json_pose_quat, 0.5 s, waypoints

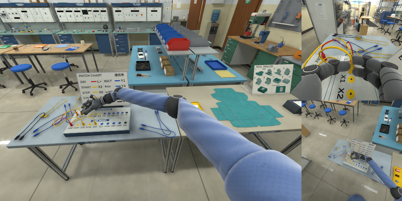R 899 457 105, 1 92 -39, 100 -1 -1, 1, tips 0 -14 157, 15 6 160, -15 12 160. Base. Head -5 38. Camera 145 -9 757, 78 -7 -62, -9 -100 0
{"arm": {"position": [0.899, 0.457, 0.105], "rotation": [0.390, -0.594, -0.585, -0.391], "gripper": 0.001, "thumb": [0.000, -0.014, 0.157], "index": [0.015, 0.006, 0.160], "middle": [-0.015, 0.012, 0.160]}, "base": [0.000, 0.000, 0.000], "head": [-0.088, 0.665]}

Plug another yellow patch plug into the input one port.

{"arm": {"position": [0.900, 0.457, 0.101], "rotation": [0.378, -0.592, -0.596, -0.390], "gripper": 0.000, "thumb": [0.000, -0.002, 0.150], "index": [0.015, -0.005, 0.153], "middle": [-0.015, 0.001, 0.154]}}
